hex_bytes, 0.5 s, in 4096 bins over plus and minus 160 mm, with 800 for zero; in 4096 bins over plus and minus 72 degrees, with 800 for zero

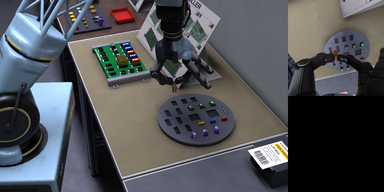R 99 798 1085, 6 100 0, 100 -6 5, 6, tips 0 -16 158, 30 127 155, 0 13 160, -30 108 170. Camera 919, 0 62 79, 100 0 0

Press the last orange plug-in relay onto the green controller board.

DA95C37938047CAA9CFFF800800800800800800800800800800800800
